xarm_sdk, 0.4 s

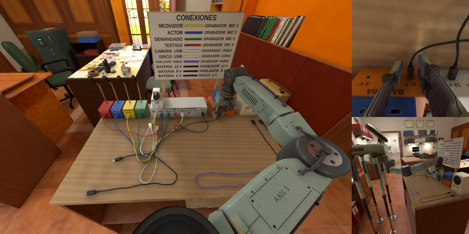R 793 -241 45, 18 2 -98, -7 100 1, 29. Base. Head 0 41. Camera 240 0 506, 75 0 -66, 0 -100 0
arm.set_servo_cartesian([793.3, -241.5, 45.5, 179.4, 10.2, -176.2])
arm.set_gripper_position(203)
base.move(0.0, 0.0, 0.0)
head.move(0.1, 41.2)

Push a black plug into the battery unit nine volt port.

arm.set_servo_cartesian([791.4, -241.3, 47.7, 179.4, 10.2, -176.1])
arm.set_gripper_position(199)
base.move(0.1, 0.0, 0.0)
